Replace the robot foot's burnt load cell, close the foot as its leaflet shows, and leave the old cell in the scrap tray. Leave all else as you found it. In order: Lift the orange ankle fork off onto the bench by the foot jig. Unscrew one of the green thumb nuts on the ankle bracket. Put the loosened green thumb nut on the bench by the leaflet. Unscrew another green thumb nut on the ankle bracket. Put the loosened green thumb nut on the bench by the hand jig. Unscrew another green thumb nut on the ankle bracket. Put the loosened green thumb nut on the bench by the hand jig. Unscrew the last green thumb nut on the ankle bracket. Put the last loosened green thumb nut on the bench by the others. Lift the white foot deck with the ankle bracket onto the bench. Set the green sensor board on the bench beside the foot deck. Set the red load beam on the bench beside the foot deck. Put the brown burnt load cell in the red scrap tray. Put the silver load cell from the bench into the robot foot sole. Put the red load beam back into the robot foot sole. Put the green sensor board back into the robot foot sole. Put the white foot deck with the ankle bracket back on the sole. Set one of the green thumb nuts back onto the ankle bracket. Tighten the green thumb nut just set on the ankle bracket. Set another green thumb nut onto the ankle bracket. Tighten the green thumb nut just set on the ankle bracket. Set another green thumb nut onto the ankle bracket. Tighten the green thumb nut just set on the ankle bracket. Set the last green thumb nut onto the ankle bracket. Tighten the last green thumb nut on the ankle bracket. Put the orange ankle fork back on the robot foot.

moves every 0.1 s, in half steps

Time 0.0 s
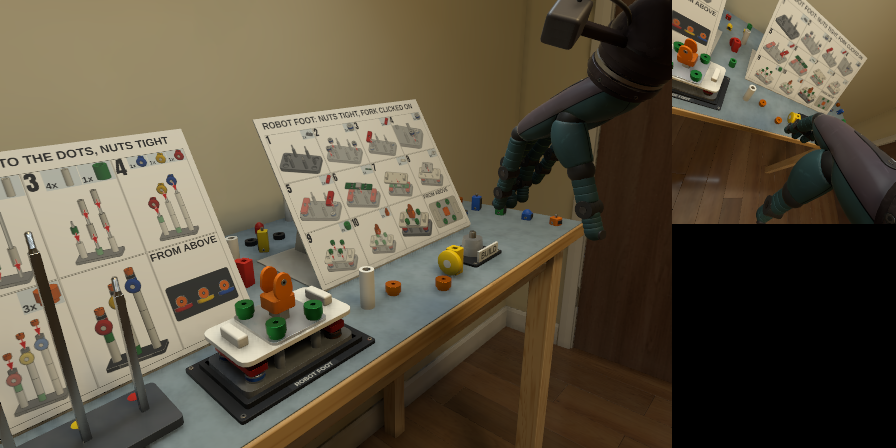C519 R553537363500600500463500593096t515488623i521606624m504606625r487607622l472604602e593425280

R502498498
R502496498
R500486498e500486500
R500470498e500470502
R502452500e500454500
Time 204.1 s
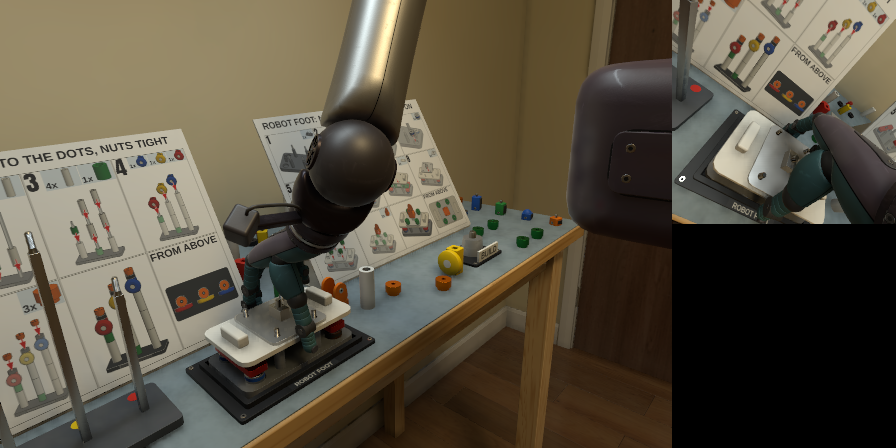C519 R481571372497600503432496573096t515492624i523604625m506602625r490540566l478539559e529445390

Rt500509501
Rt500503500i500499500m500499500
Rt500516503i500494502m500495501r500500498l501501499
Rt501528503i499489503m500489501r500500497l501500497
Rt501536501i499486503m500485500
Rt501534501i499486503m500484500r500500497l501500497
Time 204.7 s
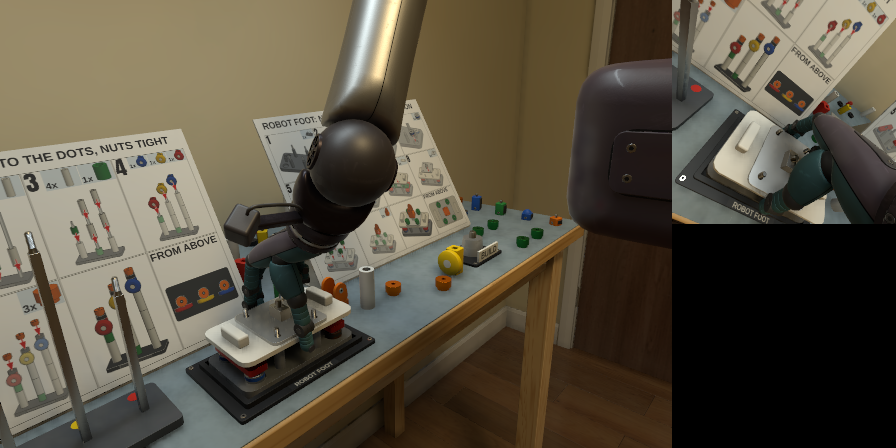C519 R481571372497600503432496573090t515496625i523602626m506599626r490540564l479539557e529445390

R502498500i499485503r500500497l501501497
R502494500
R502492500r500500497l500500498e506498502
R502488500l500500498
R502486500r500501497l500500498
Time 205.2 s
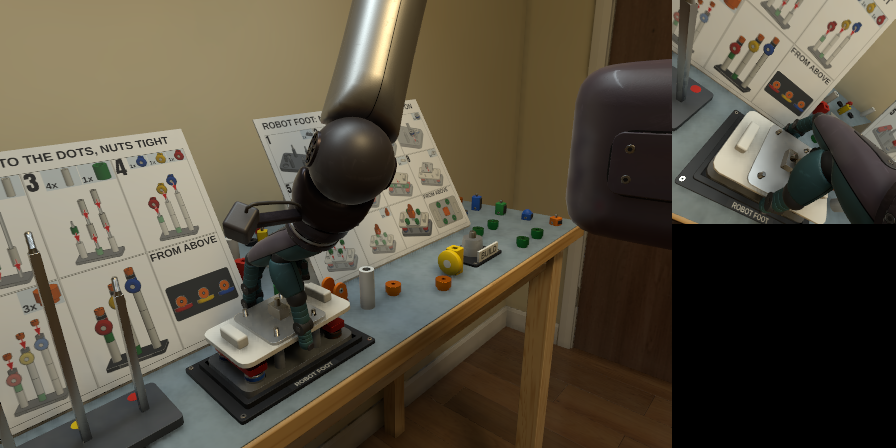C519 R481570372497600503432496573089t515497625i523602625m506600626r490540560l479540554e529445390

hold
hold
R502494500r500501498l500501499
hold
hold
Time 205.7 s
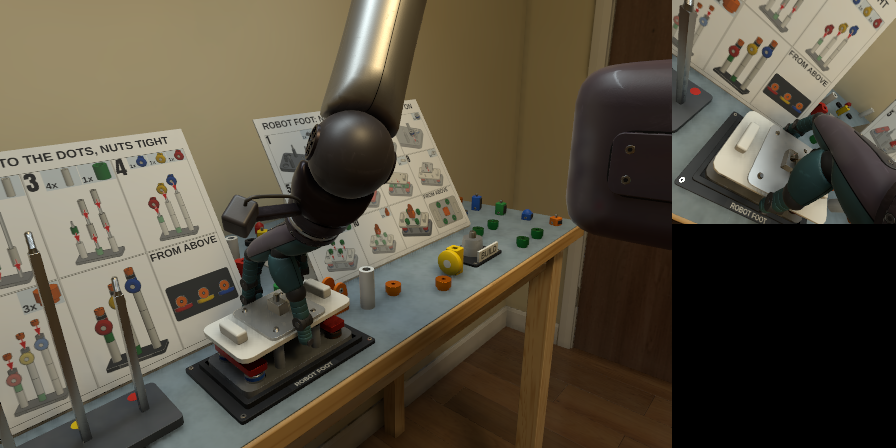C519 R481569372497600503432496573089t515497625i523602626m506600626r490541557l479541552e530444390

R504494500496500504500t502532500r499501499l500501499
R504490502492500506500
R504486502492500506500
R504482502
R502478500
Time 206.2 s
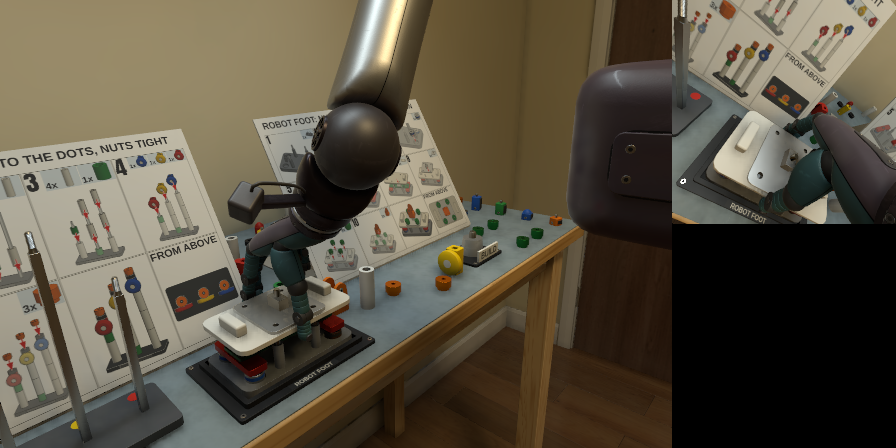C519 R481567372495600499432497573089t515497625i523602625m506600626r490542556l478542551e533442391

R502476500
R502480498
hold
R502494498
hold
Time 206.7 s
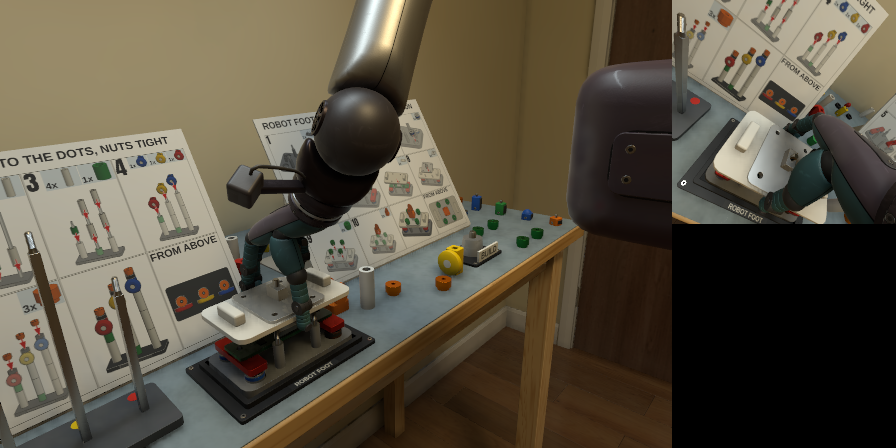C519 R481564372494600499432497573089t515497625i523602625m506600626r490542556l478542551e534439390

hold
R504480502500506500500
R508462506500514500500
R524448520500528500500
R546446539500540500500e538448488
R575452567500550500500t500531500r500501500e560450499
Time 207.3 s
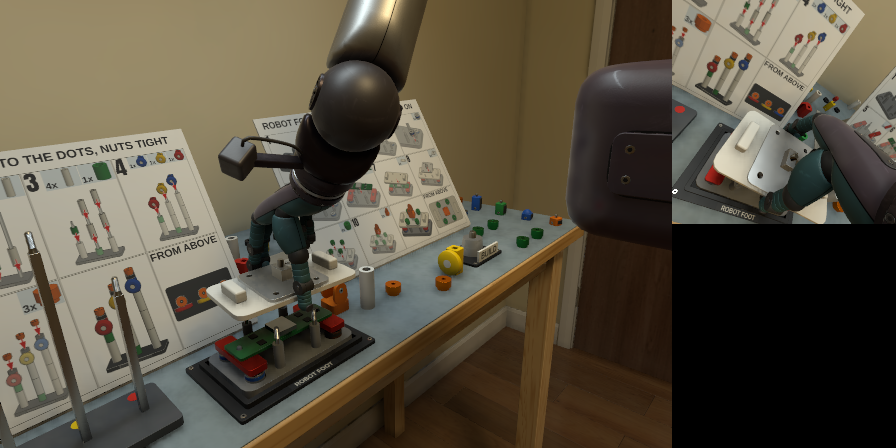C519 R483558375494600499442497581089t515497625i523602625m506600626r490542556l478542551e537432388

R601460591500554500500e578454507
R617472607500554500500e588458509
R625480615500550500500e594462509
R627486615500546500500e594468507
R629490617500544500500e592472503
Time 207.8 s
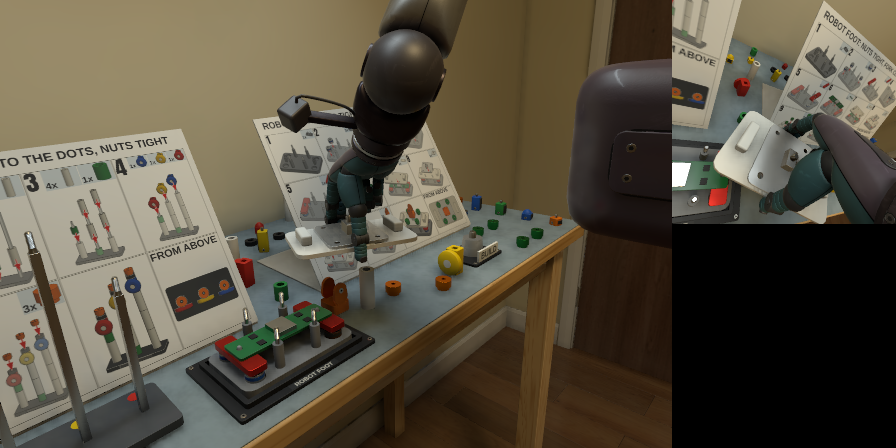C519 R505552395494600501474497597089t515497625i523602625m506600626r490543556l478542551e554424389

R629492617500544500500e588478501
R629496617500542500500e584482499
R629496615500542500500e578488499
R629498615500540498500e570492499
R629500617500540498500e562496499
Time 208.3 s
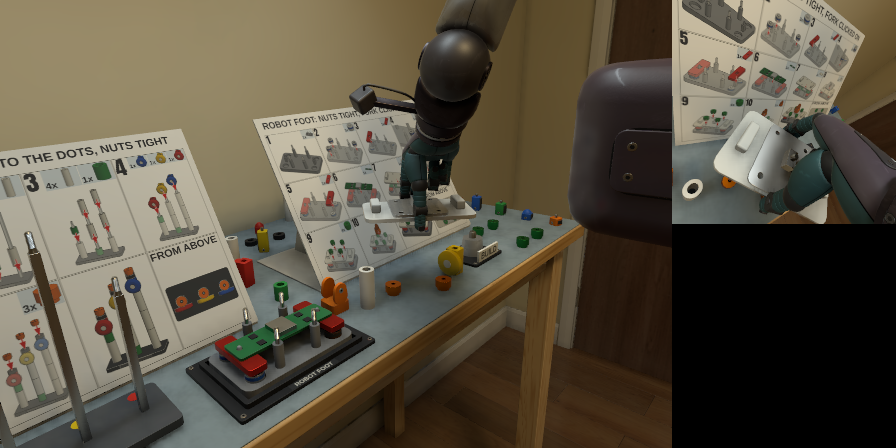C519 R531552419495600502503498600089t515497625i523602625m506600626r490543556l478542551e571421389

R629502617502540500500
R629504617502542500500
R629506615502542500500
R627512615500544500500e528522514
R625516615500546500500e522534522
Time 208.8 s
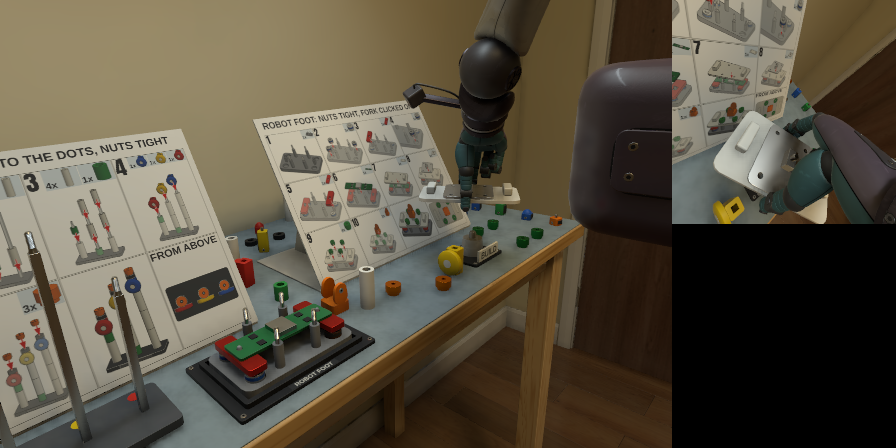C519 R557554442496600504532498595089t515497625i523602625m506600626r490543556l478542551e580422390

R625526613502550500500e516548532
R619540607502554498500e510562540
R599558589502554498500
R573576567500550498500
R544588538500540500500
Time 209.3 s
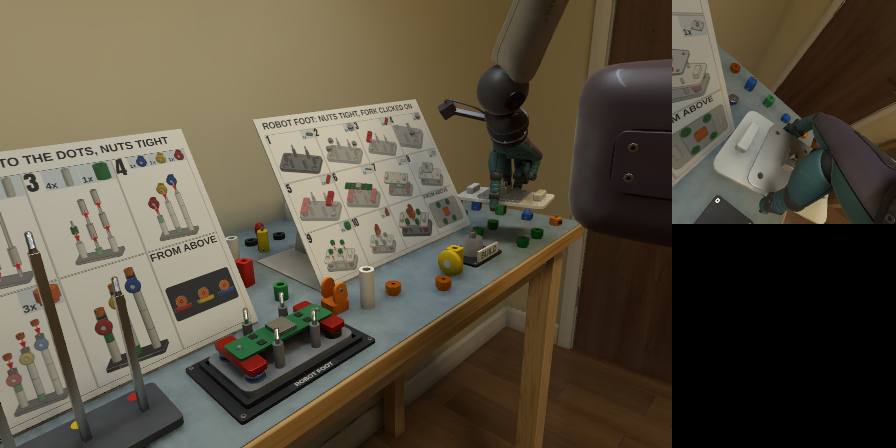C519 R579563463497600505563498577089t515497625i523602625m506600626r490543556l478542551e583435398

R522590518502528500500
R508576504502518498500
R502556500
R500532498
hold
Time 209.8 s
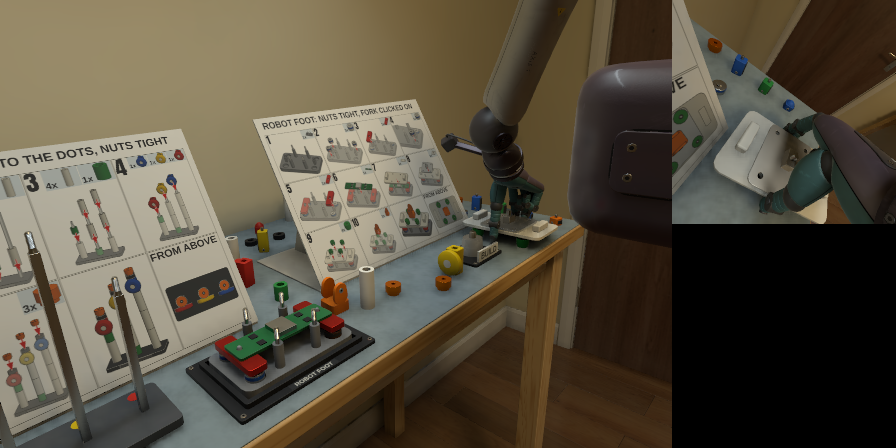C519 R582578466499600505573497568089t515497625i523602625m506600626r490543556l478542551e581449404

hold
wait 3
R500498496
R498498494
hold
Rt502530500i499484503m499483499
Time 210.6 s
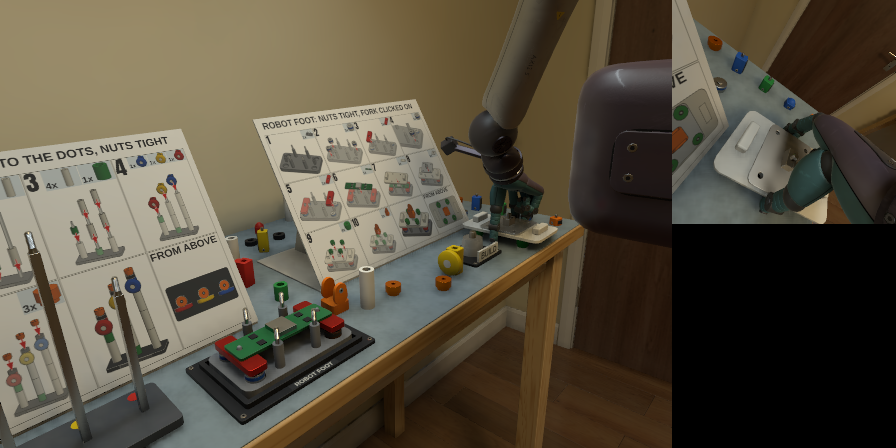C519 R582578465499600506573497568089t515497625i523603625m506600626r490543556l478542551e580449404

hold
hold
Rt501525501i500488503m500487500
Rt500510501i500496501m500495500
R500496498t500499500i500501500m500501500
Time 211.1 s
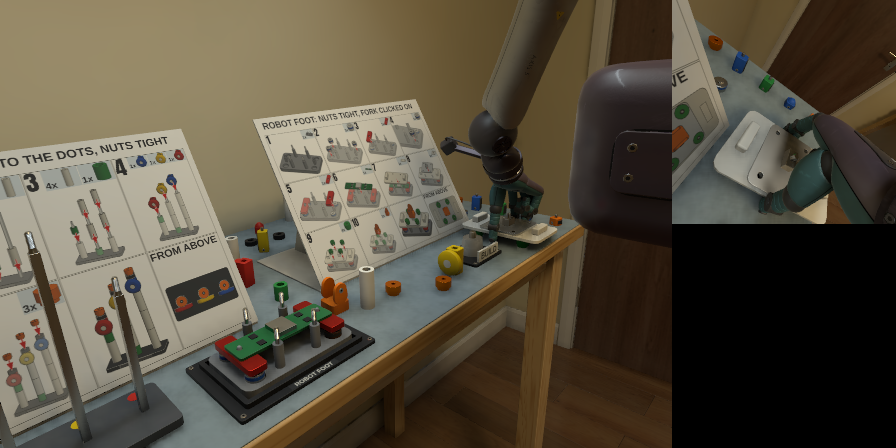C519 R582578465499600506573497568090t515496624i523603625m506600625r490543556l478542551e580449404

R500492498t500497500i500502499m500503500
R498474496t500497500m500505500
R500456496t500494499i500503499m500506500r500500503l500499501
R500458496r500499504l500498505
Rr500498507l500499504
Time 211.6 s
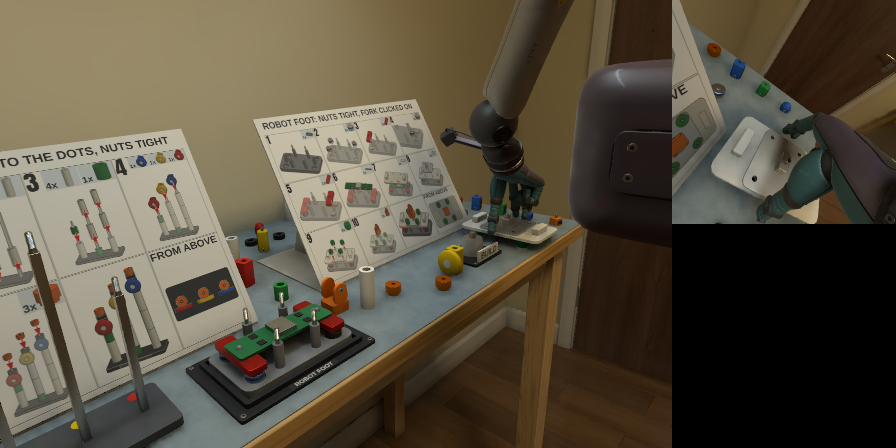C519 R582573465499600506573497568096t515488623i523604625m506606626r490543558l478540552e581445403

R500488498t500499500l501499506
Rr500500503
Rr500500502l501499504
Rr500500502l500500502
hold
Rl500500501
Rr500499501
R500496498
hold
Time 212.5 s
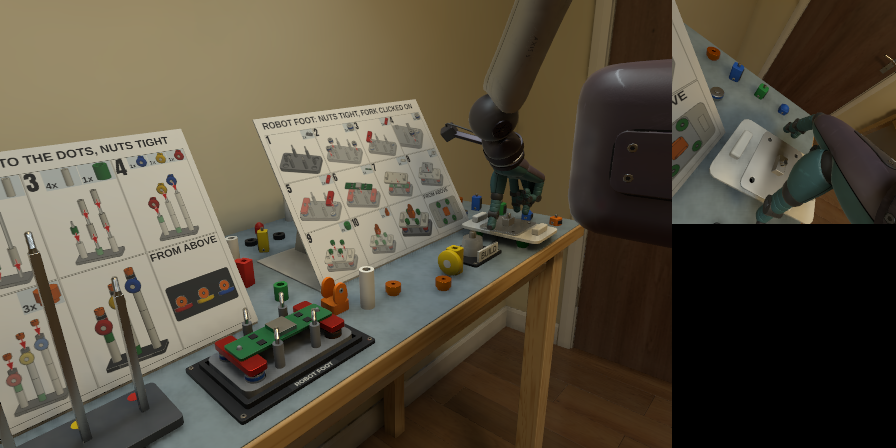C519 R582572465499600506573497568096t515487623i523606624m506607626r490540566l478539560e581444402

hold
hold
R502488498t500508502i500495502m500494500
R502476498500498502500t500514501i500488501m500488499
R500466498t500514501m500489500
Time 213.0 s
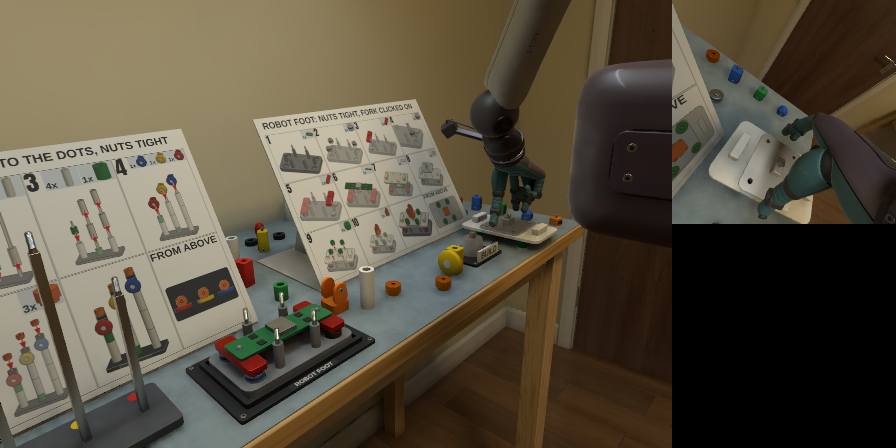C519 R582570465498600505573497569087t515496624i523597626m506598625r490540566l478539560e581443402

R500458498500498500500t500510500i500490499m501488500
R500442498500496500500i501490499m501488500
R500420496500494500500t500503499i501488500m500488500
R498386492500490500500t500501498i500488500m500488500
R494356484500484500500t500509499i500494500m500495500e521392428
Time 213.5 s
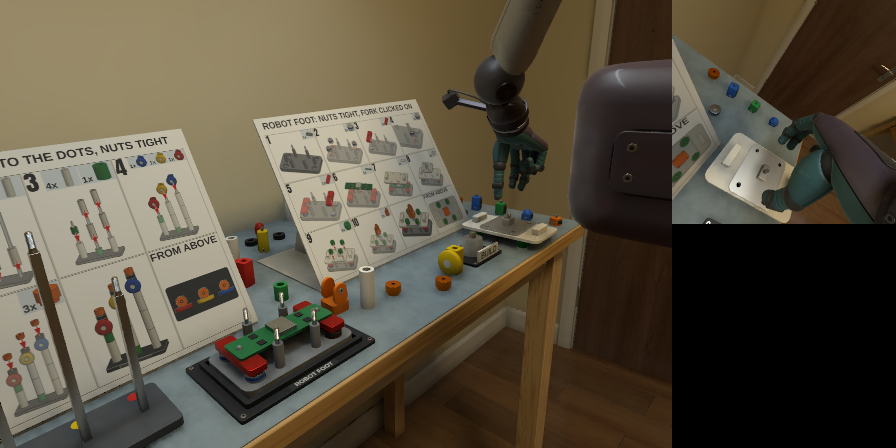C519 R582555465498600505570497571061t515505625i524580625m506581625r490540566l478539560e582432397

R486342464500476498500t500510500i500496500m500496500e521378408
R477344442500466498500t500503500i500498500m500498500
R459366412498458498500t500511500i499492500m500492499r500500498l501500498
R443392387498454498500t500504500i500498500m500498500r501500500l501500500
R427422367498452500500t501516498i499494500m500493499r500500498l500500498
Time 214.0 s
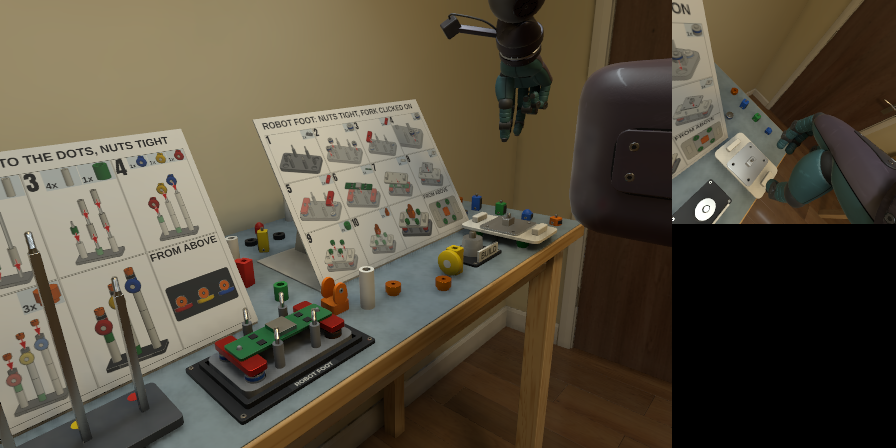C519 R574527451498600505550497587042t515518625i523575625m506575625r490540565l479539559e584408376

R416446357498452500500t500498500i500504501m500504501r500500501l500500501
R406466353498452500500i500504500
R398478353498454498500e479454412
R390486357498454498500m500502500e479464426
R386492361498456498500e477472436
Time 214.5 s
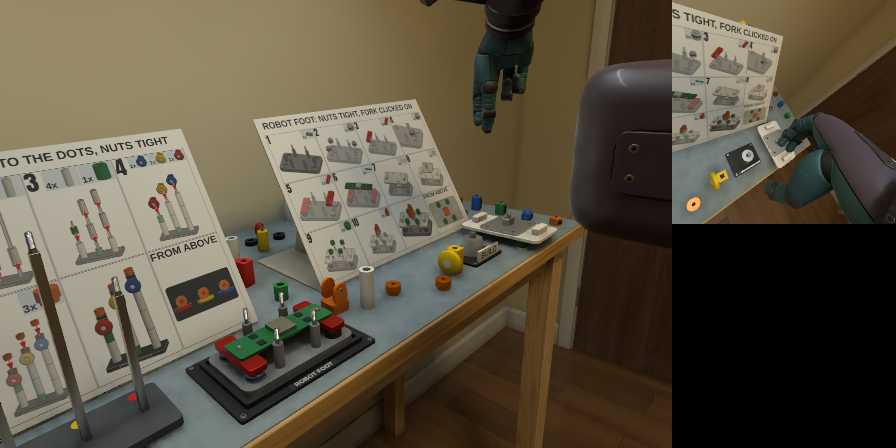C519 R554521422498600504519497598048t515516625i523578625m506579626r490540566l479539560e579396356

R379496367498456500500e473478450
R375500373498456500500e470486464
R369502379498456500500e468492480
R365504382498456500500e464500498
R361508388498456500500e460508518
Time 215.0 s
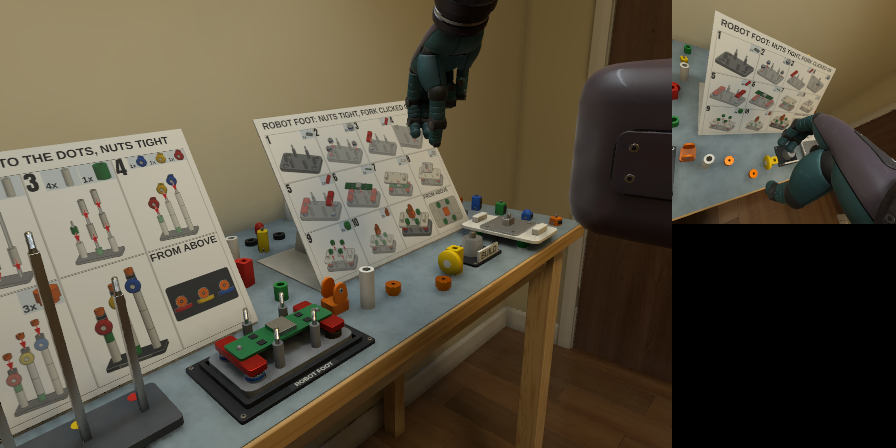C519 R527521398498600503489497599048t515515625i523579625m506579626r490540566l479539560e573393349

R359512394498456500500e452516537
R355518402500454500500e439528559
R351526408500454500500e425540573
R353544418500452498500e409560591
R359564426500450498500
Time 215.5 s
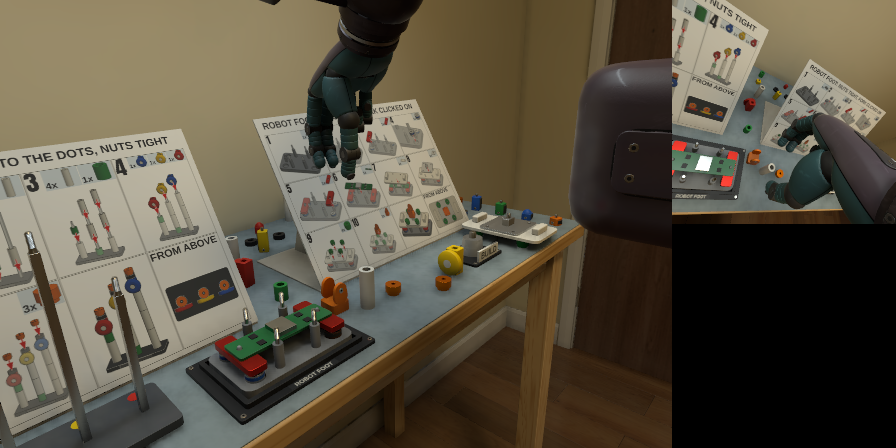C519 R498526379499600502458498591048t515515625i523579625m506579626r490540566l479539560e560399361

R381594443500452500500
R404622457500456500500
R438648473500464502500e395648607
R464662486500472502500e409662601
R486660492500480502500e427664587
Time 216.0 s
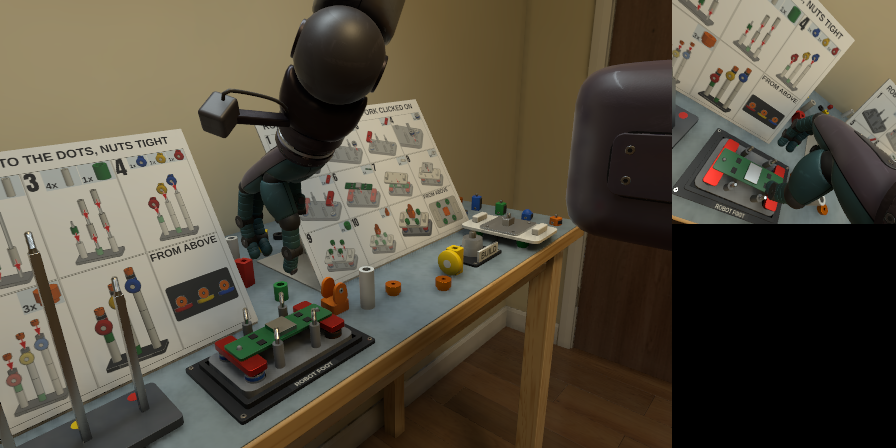C519 R481553373499600501435498576048t515515625i523579625m506579626r490540566l479539560e538423382

R496648496500486502500e443652567
R502616498e461620546
R504580500e476586528
R504544500
R504520500
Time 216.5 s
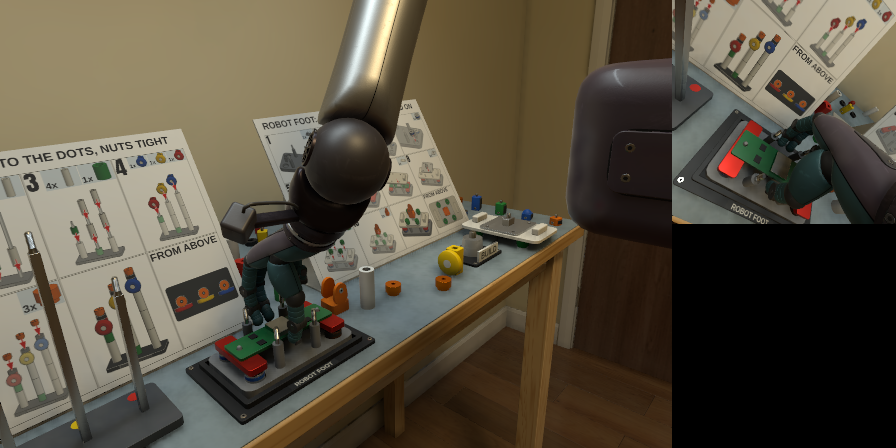C519 R480572372499600501432498573048t515515625i523579625m506579626r490540566l479539560e530446391

hold
hold
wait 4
R504500502
hold
hold
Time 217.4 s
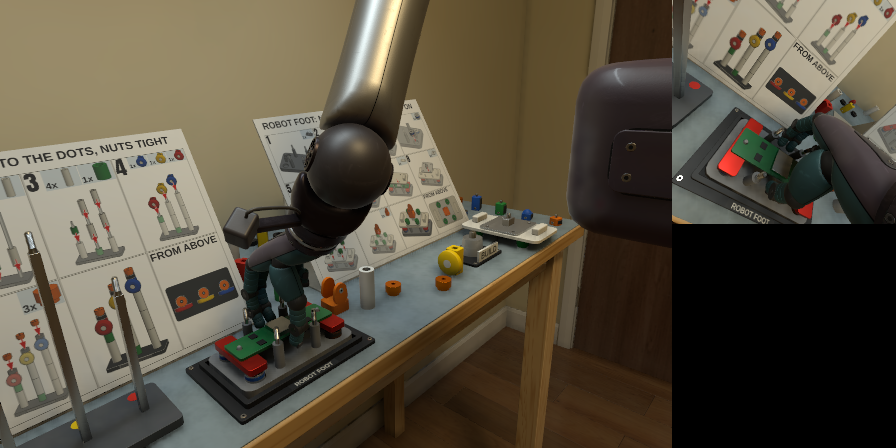C519 R481573373498600501432498573048t515515625i523579625m506579626r490540566l479539560e530447392

hold
hold
R504498498t500506500i500489500m500489500
R504496498
Ri500495500m500494500
Rt500505500m500499500
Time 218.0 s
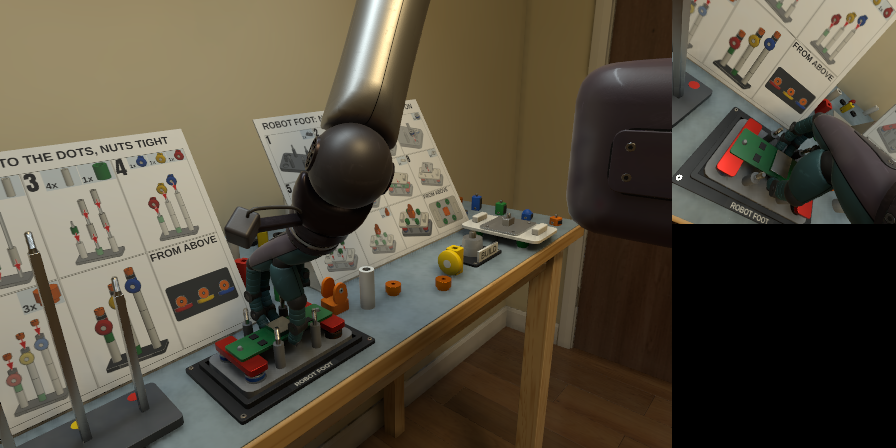C519 R481572373498600501432498573036t515520625i524571625m507571626r490540566l479539560e530447392

Rt500506499i500498500m500497499
Rt501511498i500494499m500493498r500500497l500500498
Rt501515496i499491498m499490496l501500497
Rr500500497
R502496500t501516496i499491498m499490497r500500497l501501497
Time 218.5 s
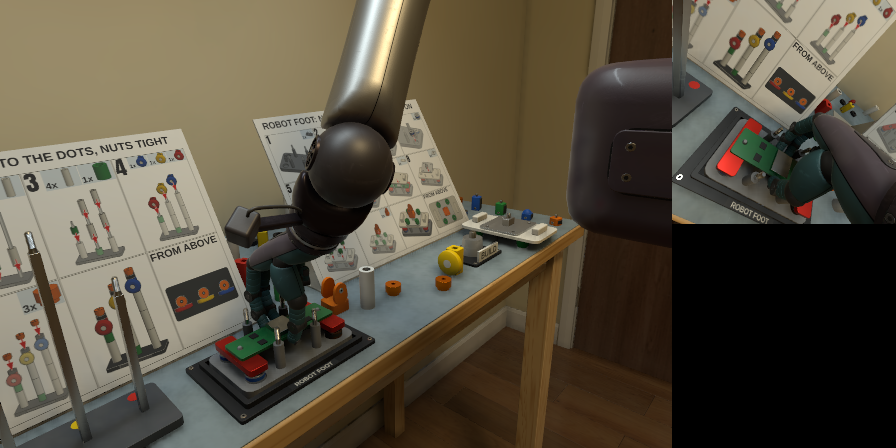C519 R481572373498600501432498573033t515521624i523570625m506569625r490540563l479539557e530447392

R502492500r500500497
R504488500l500500498
R504486500r500500497l500500498
R502484500
R502482500r500501497l500501498
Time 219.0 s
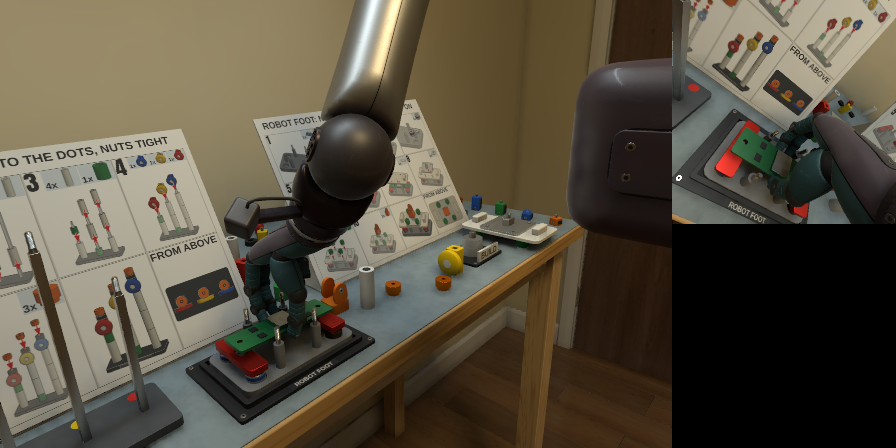C519 R481570373498600501432498573033t515521624i524569625m506569626r490540559l479540553e531445391

R502486500
hold
Rr499501499l500501499
hold
hold
R502484500m500491497r500501499l500501499
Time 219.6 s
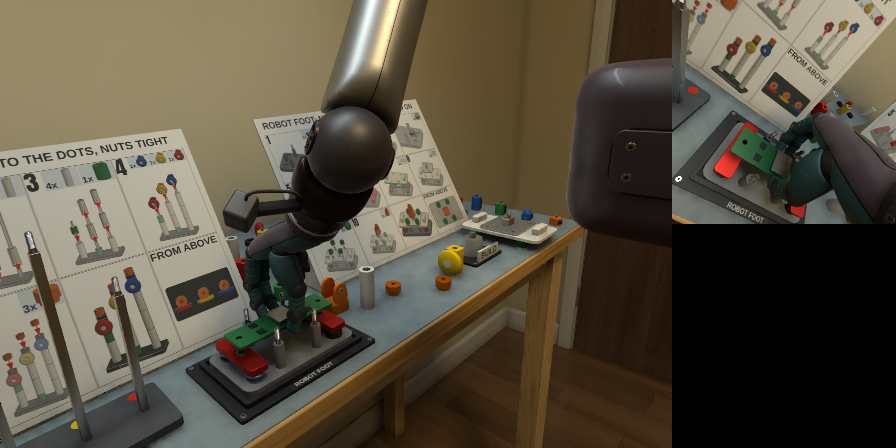C519 R481569373498600501432498573033t515521624i524569625m506569626r490542557l478541552e531443391

R504466500
R508436506
R518414514e550412475
R538406540e578398477
R561412567e602400479
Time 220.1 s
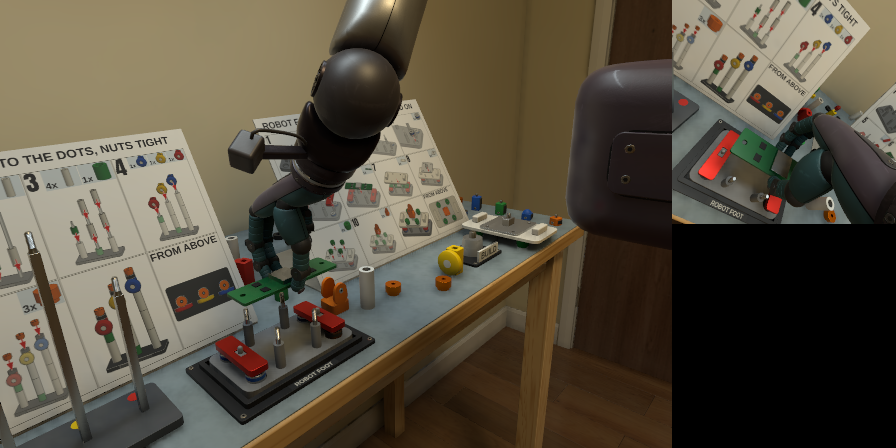C519 R484555376498600502432498573033t515521624i524569625m506569625r490542556l478542551e538430387

R585428595e622414485
R601444615e634432491
R613462627e640452496
R619472631e638468498
R621482633e636484500
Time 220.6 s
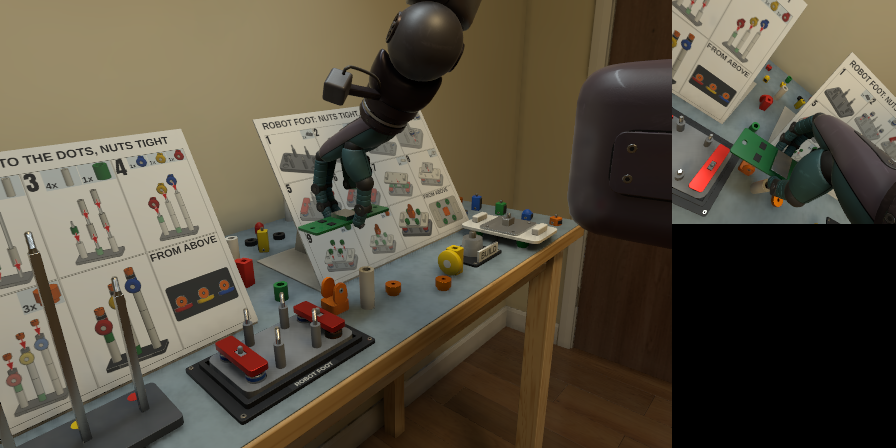C519 R504546400498600501432498573033t515521624i524569625m506569625r490542556l478542551e564417385

R621486635e630496499
R621490635e626508501
R623494635e620518501
R623498633e614528501
R623500635e606536503
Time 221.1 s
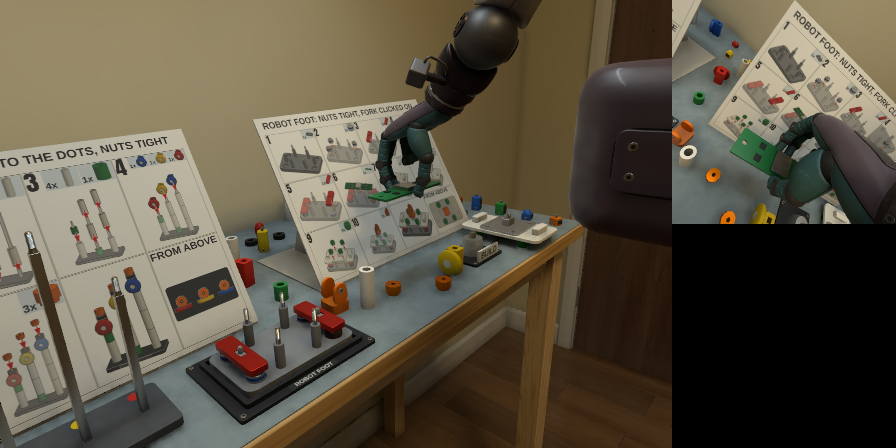C519 R529544427498600501432498573033t515521624i524569625m506569625r490542556l478542551e590418385

R621502635502500498500e598544505
R621506635e590552507
R619510633e582562511
R619514633e572570515
R619524631e564580521
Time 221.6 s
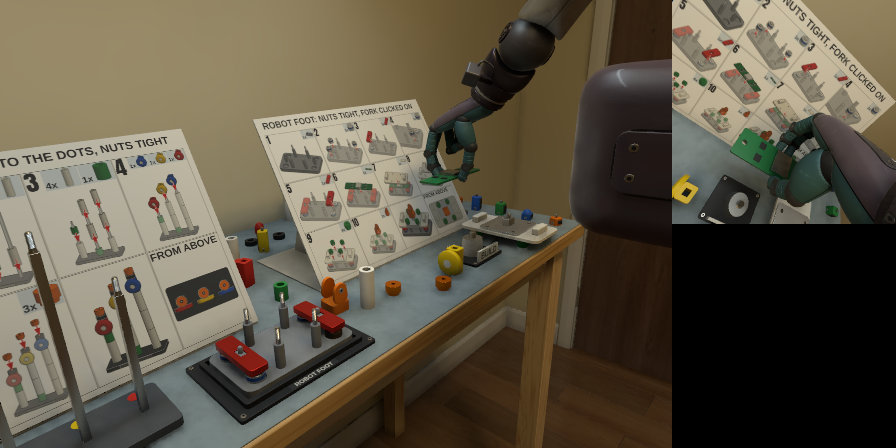C519 R553546455499600502431498573033t515521624i524569625m506569625r490542556l478542551e608429387

R617534627e554590527
R605554613e542602532
R587572595e530610536
R561594565
R538604538502498500500
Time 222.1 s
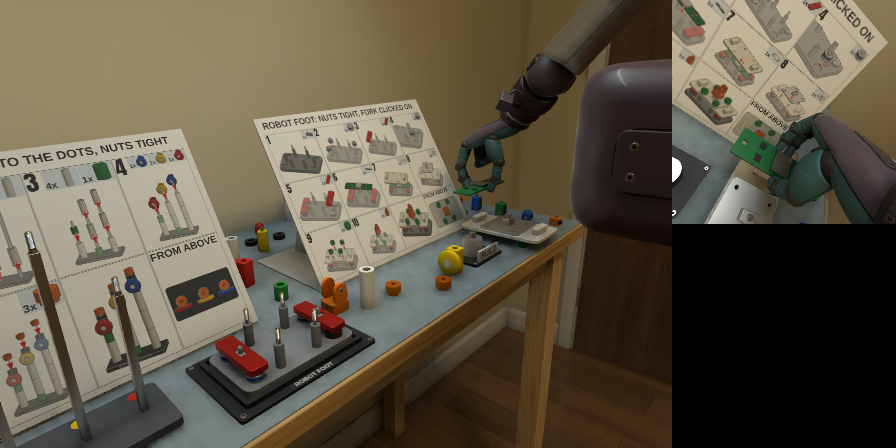C519 R571560475499600501431498573033t515521624i524569625m506569625r490542556l478542551e616449393

R518596516
R506574504
R502542500
hold
hold
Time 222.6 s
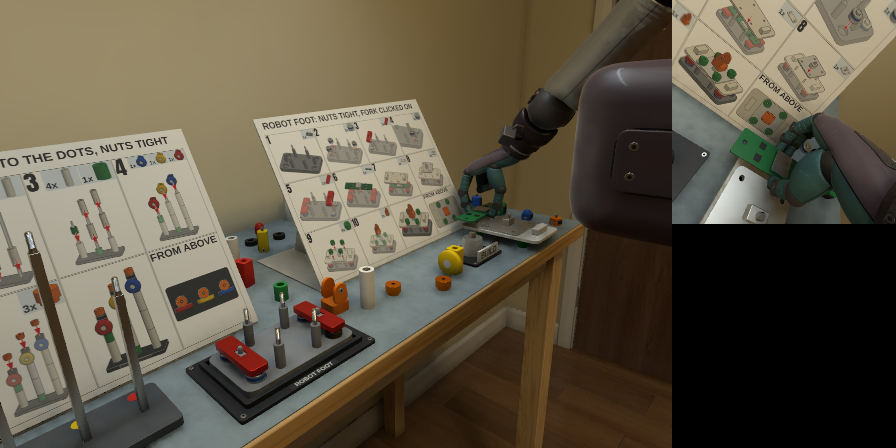C519 R572572477499600502431498572033t515521624i524569625m506569625r490542556l478542551e617462396

R500500498
hold
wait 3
R496496496
hold
hold
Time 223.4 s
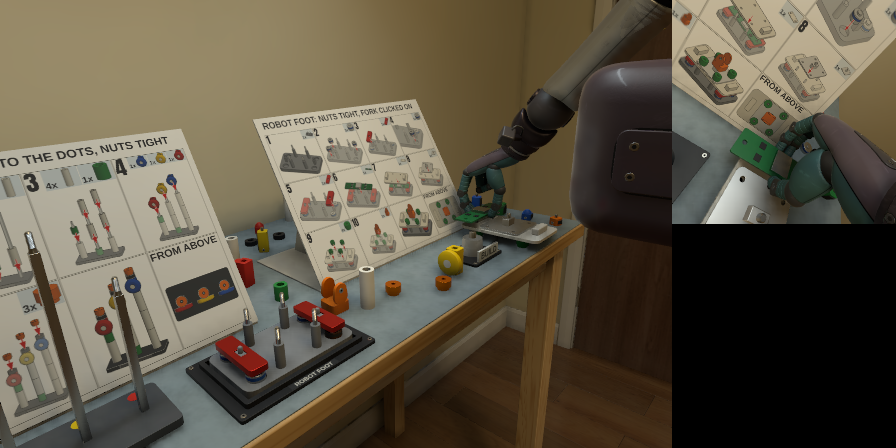C519 R572572477499600502431498572033t515521624i524569625m506569625r490542556l478542551e617462396

R500498496
R500498496
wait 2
Rt501508499i499496500m500495499
Rt499500500i500499500m500499500
Rt500498500i500502500m500502500
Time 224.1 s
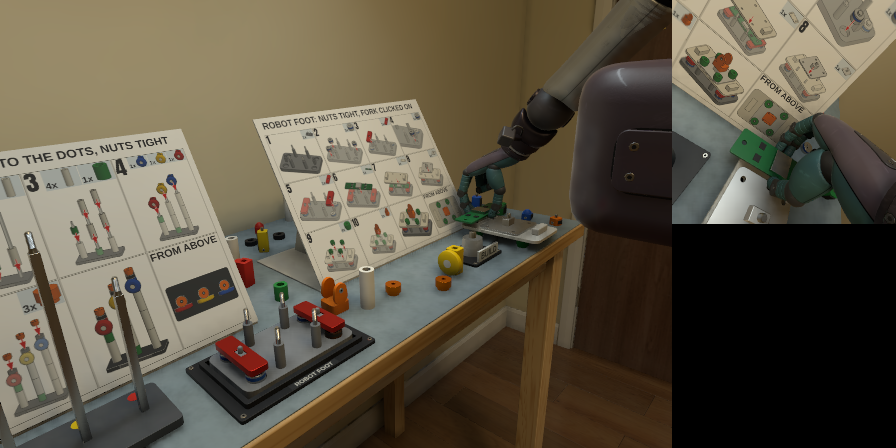C519 R572572476499600502431498572035t515520624i524570626m506570626r490542556l478542551e617462396

Rt500496500i500504500m500504500
Rt500495500i500507500m500509500r500499502l500499501
Ri500506500r500497503l501498505
Rt500499500m500504500r500499506l500499503
Rm500500499r500499504l501498505
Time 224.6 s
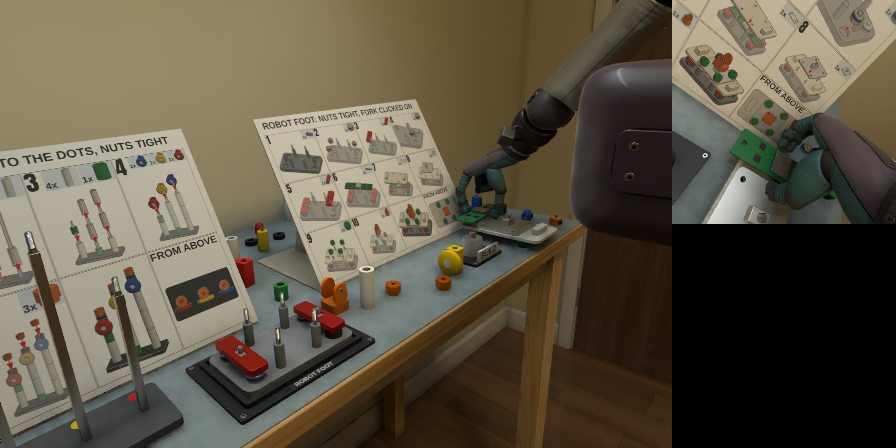C519 R572572476499600502431498572048t515515624i524577625m506578626r490540560l478541555e617462396

R500490498r500500503l501499504
R500474498t500501500r500500502
R500470498r500500502l500500502
R500476496r500500502l500500502
R500488496r500500502
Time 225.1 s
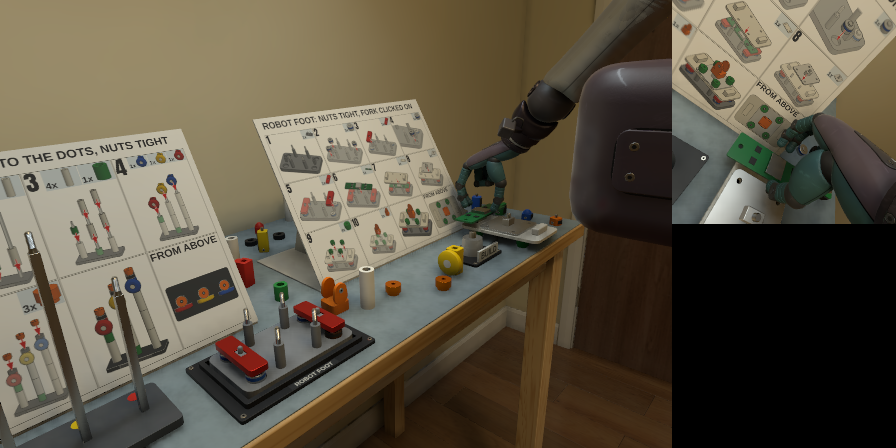C519 R572568476499600502431498572046t515516624i524577625m506577625r490540564l478539559e617459395

Rr500500502
hold
hold
R500484498500502500500t500505500i500495500m500496500
R500468496500506500500
R496440492500514500500t500505500m500496500
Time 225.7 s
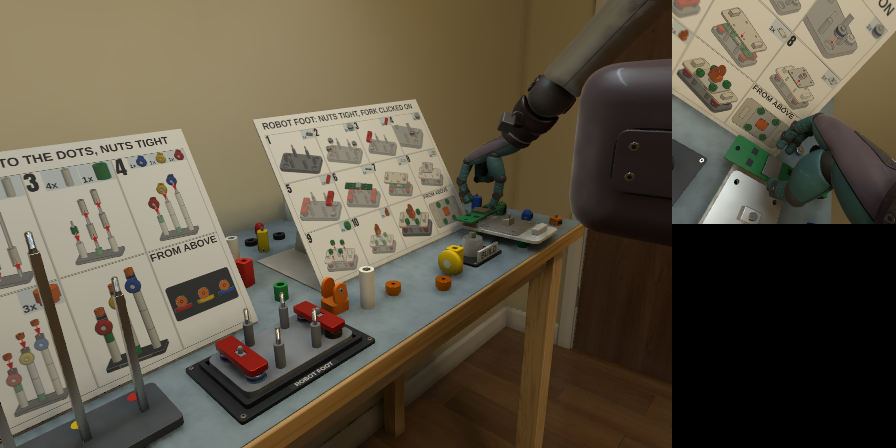C519 R572565476499600502432498573038t515520624i524573625m506574625r490540566l479539560e617457395

R488418484500522500500t500504500
R470406464500534500500t500499500m500501500
R449410439500544500500t500505499i500496500m500497500l500500499
R425426411500552500500t500499500i500499500m500499500l501500500
R409442389500556500500
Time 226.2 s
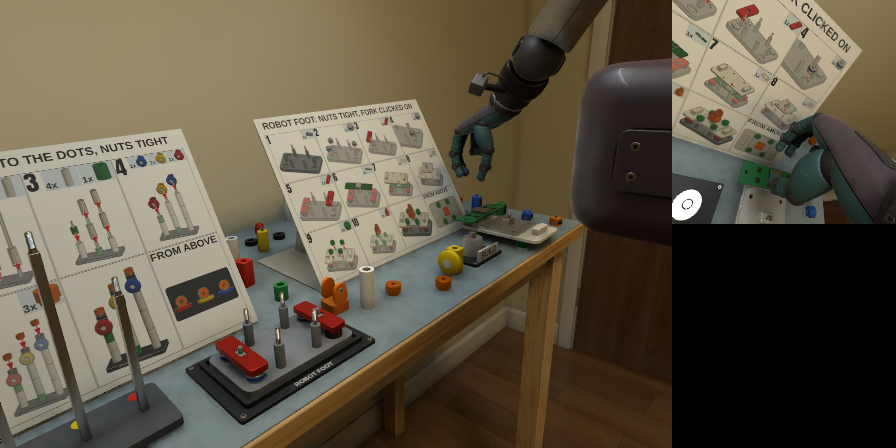C519 R563549467499600502454498589033t515523624i524570625m506571625r490540566l479539559e606434391

R401458375500556500500t500498500i500502500
R397468367500554500500e318400456
R395478365500552498500e319422450
R393484365500550498500e323440444
R394490363500548498500
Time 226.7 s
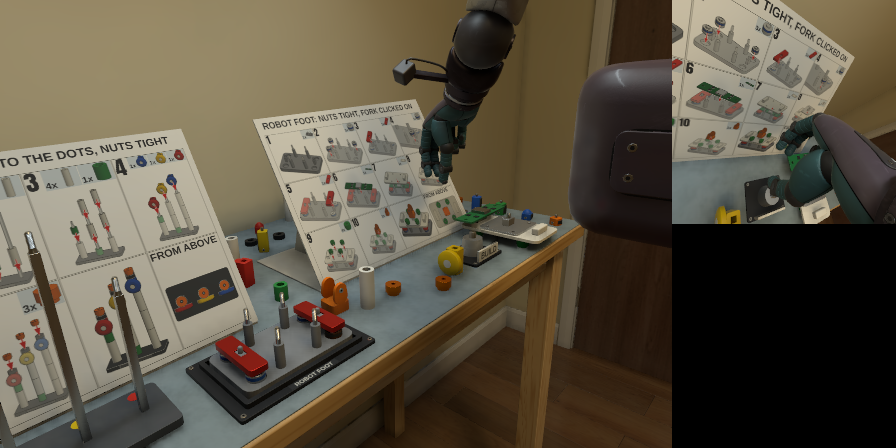C519 R541544441499600503489497599035t515522624i524572625m506572625r490540566l479539560e572414383

R394496363500546498500
R394500363500546498500
R392504363500546498500e381498445
R392508363500546498500e394508455
R390514361498546498500
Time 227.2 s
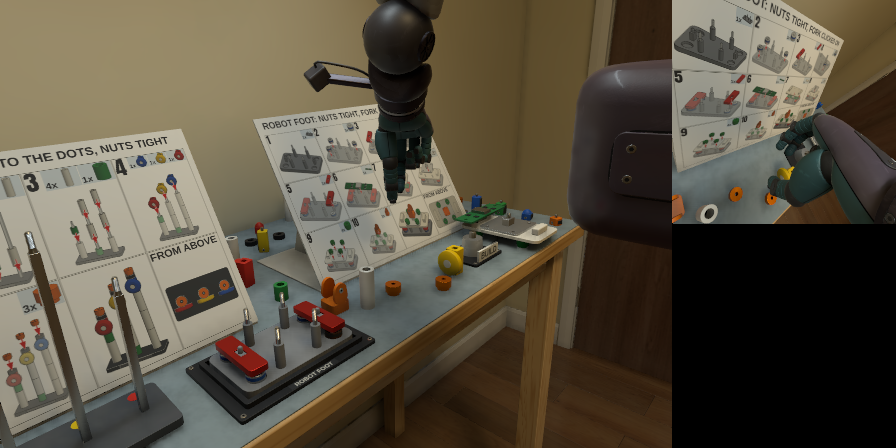C519 R519544415500600504522496598035t515522624i524572625m506572625r490540566l479539560e545410372

R392520361498548498500
R390528361498550500500
R393542367498554500500
R401558375498558500500
R423582399498556500500
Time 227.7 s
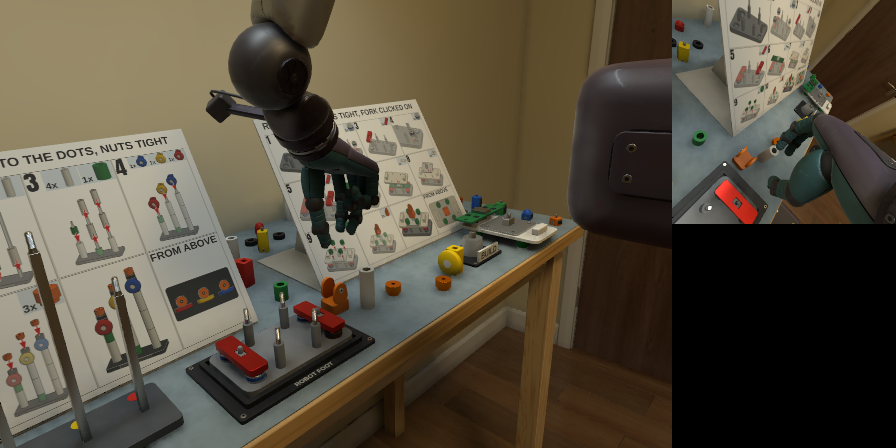C519 R497551389502600504556496583035t515522624i524572625m506572625r490540566l479539560e524420367

R447600427498550500500
R470606458498538500500
R488600480498526500500
R496582492
R502562498500506500500
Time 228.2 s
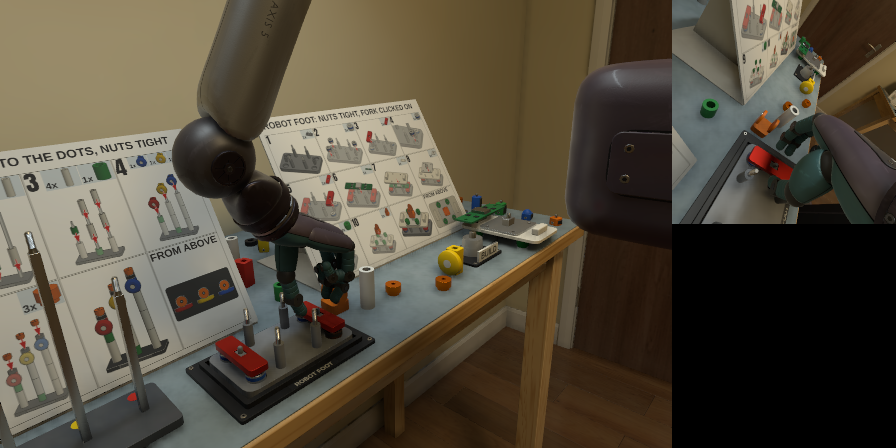C519 R491571382503600502573496569035t515522624i524572625m506572625r490540566l479539560e510440369

R502536498
hold
hold
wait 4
R504500502
hold
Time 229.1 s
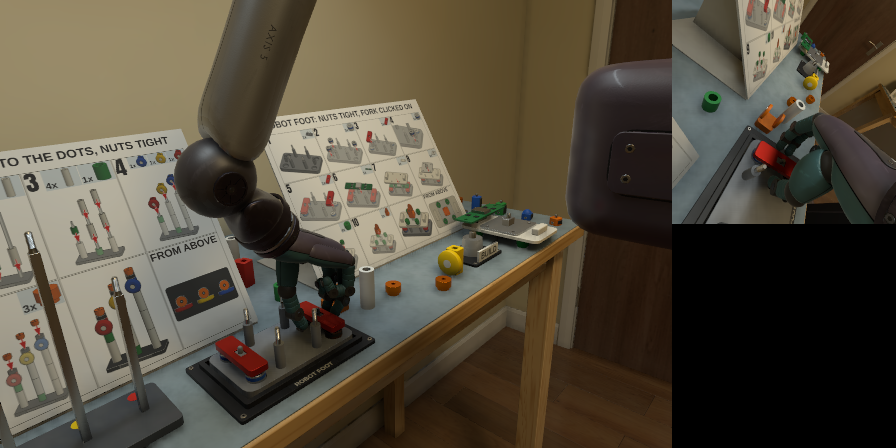C519 R491574382503600502573496568035t515522624i524572625m506572625r490540566l479539560e508444370

hold
R506500502t500511500i500489500m500490500
R506500504t500504500i500498500m500499500
Ri500496500m500497500
Rt500501500i500496500m500495500
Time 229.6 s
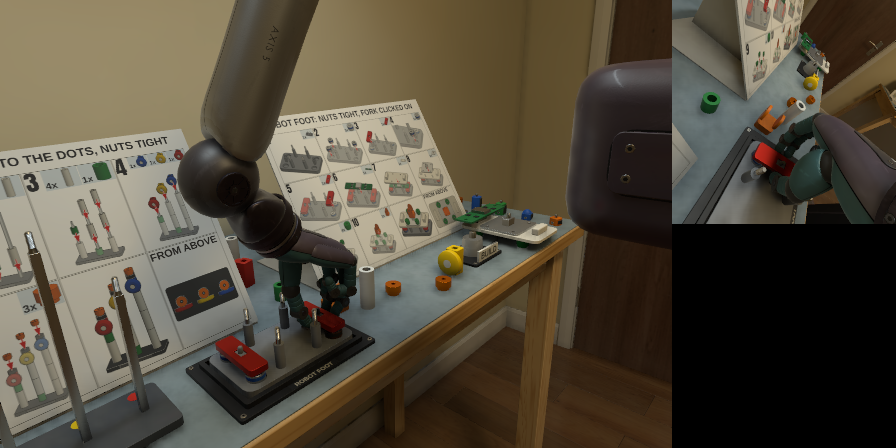C519 R492574383503600502573496568027t515526624i524567626m506568625r490540566l479539560e508444370

Rt500505499i500495499m500496499l500500499
Rt501510498i499493498m500495498r500500497l500500498
Rt501514497i499494498m500495498l500500497
R504498500r500500497
R504496500t501513497i499494499r500500497l501500497
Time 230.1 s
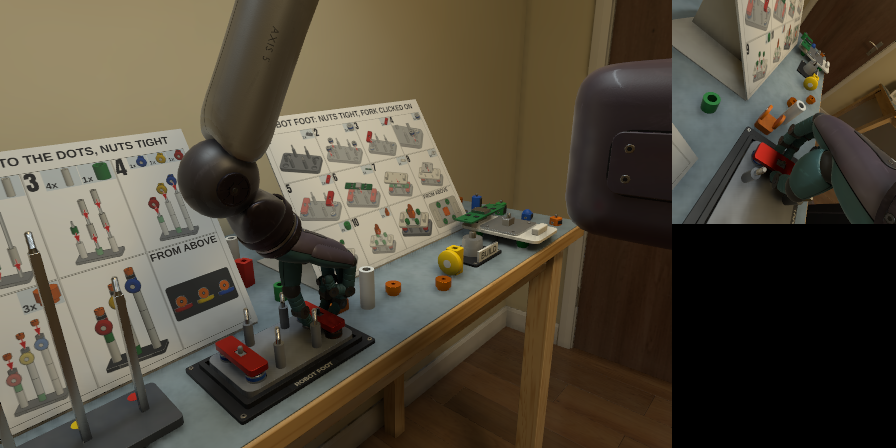C519 R492574383503600502573496568020t515529624i524563625m507563625r490540563l479539557e508444370

R504492500t501513496i499493498m499495498r500500497
R504488500l501501498
R504484500r500500497l500500498
R504482500
R504480500r500501497l500500498
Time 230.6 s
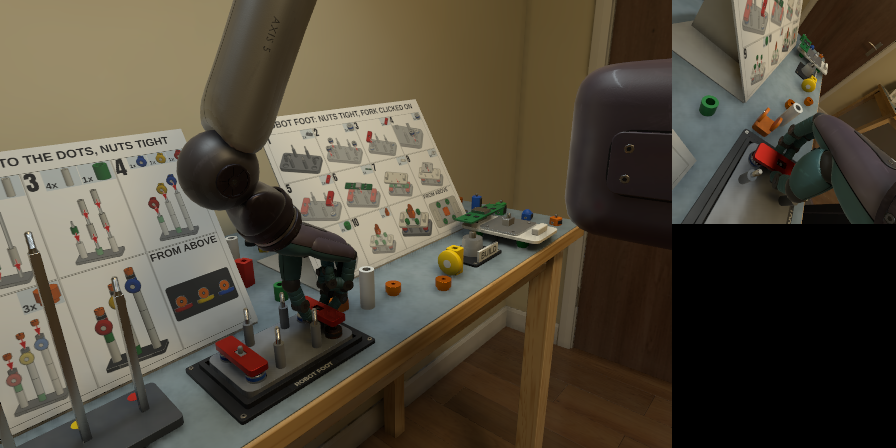C519 R492572383503600503573496568020t515529624i524563625m506563624r490540559l479540553e509442370

R504480500
R502482500
Rr499501499l500501499
R502492500
hold
